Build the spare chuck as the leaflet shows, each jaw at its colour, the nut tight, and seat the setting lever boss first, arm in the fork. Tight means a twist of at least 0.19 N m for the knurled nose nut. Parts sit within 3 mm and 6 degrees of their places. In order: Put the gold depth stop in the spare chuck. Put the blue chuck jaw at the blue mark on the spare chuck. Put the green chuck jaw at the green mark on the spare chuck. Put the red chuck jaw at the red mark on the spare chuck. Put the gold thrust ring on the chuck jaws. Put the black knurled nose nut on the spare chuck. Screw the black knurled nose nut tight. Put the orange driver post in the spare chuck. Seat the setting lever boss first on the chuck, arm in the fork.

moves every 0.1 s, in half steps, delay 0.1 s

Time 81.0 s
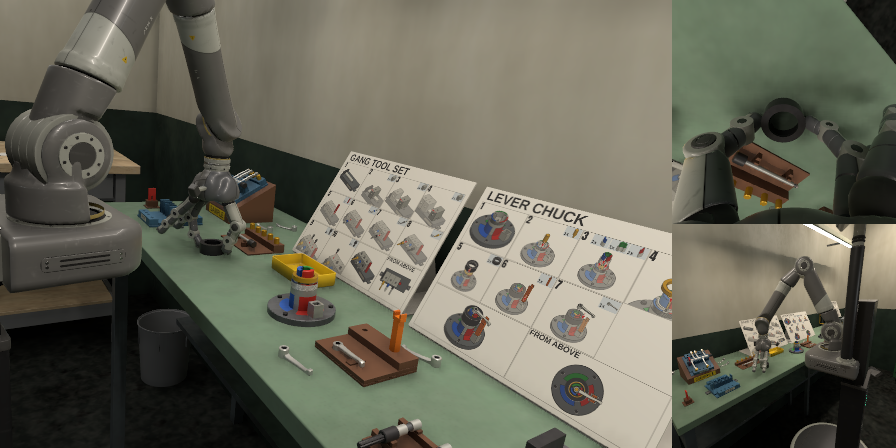C514 R435592545500600500407500536054t500459676i530624658m500537678r470624658e419445485

R500492500t500516496i500492506m500477494r500492506
R500484500i500492506r500492506
R500476500i500492506r500492505
R500476500i500492505r500492505
R500478500i500492505r500492505
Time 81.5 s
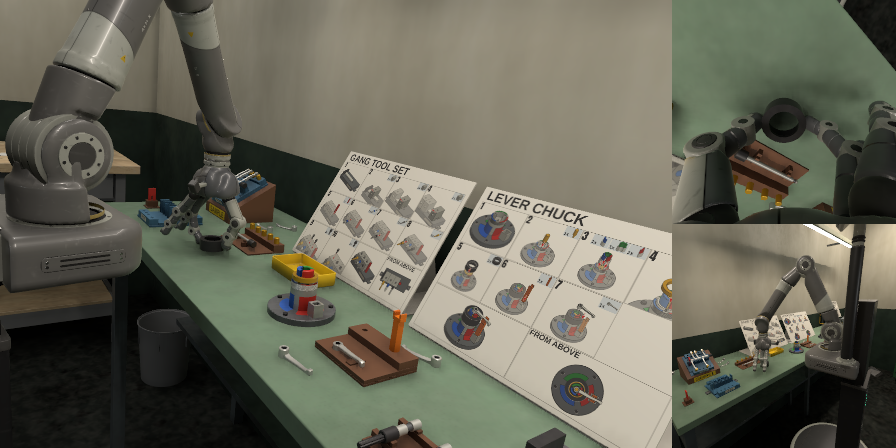C514 R435589545500600500407500536052t500461676i530612667m500536678r470612667e418444483

R502484499i500493504r500492505
Ri500492504r500492504
Rr500491504
Ri500494503r500493504
Ri500494503
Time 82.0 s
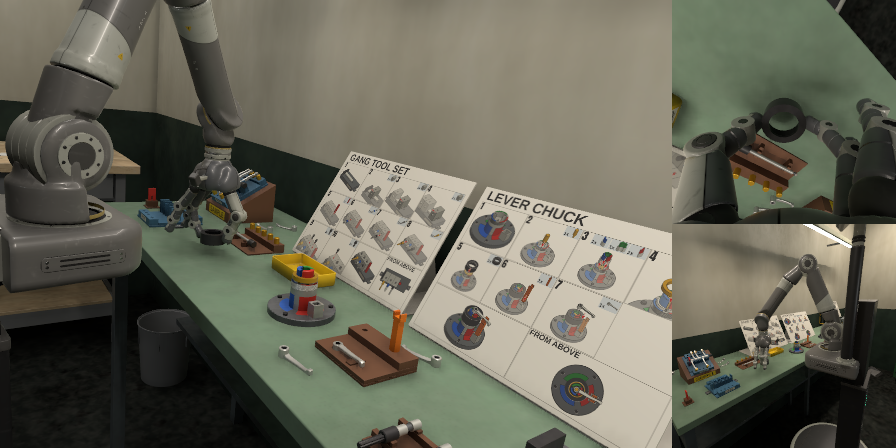C514 R435585545500600500407500536052t500461676i530601674m500536678r470599674e416443481

hold
hold
R502488499
R505476492
R517464478500498500500
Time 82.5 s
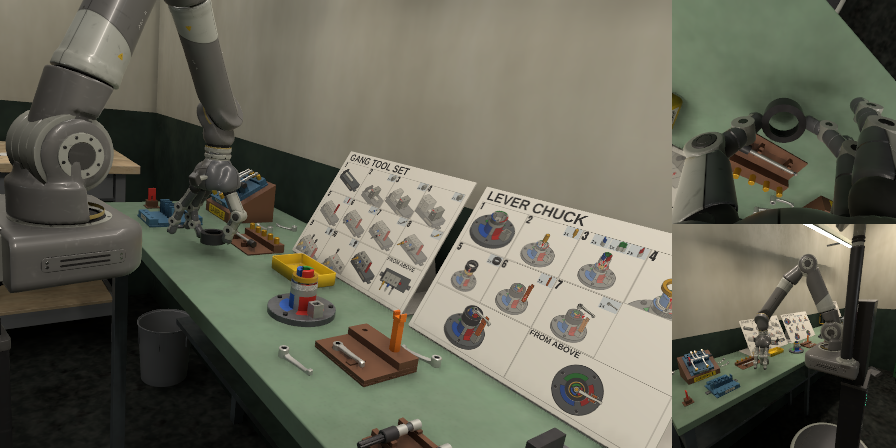C514 R435585545500600500407500536052t500461676i530595676m500536678r470595677e416443481

R532456461
R550452440498498501500
R563454423498496501500
R570460412500496500500
R573466410500498500500
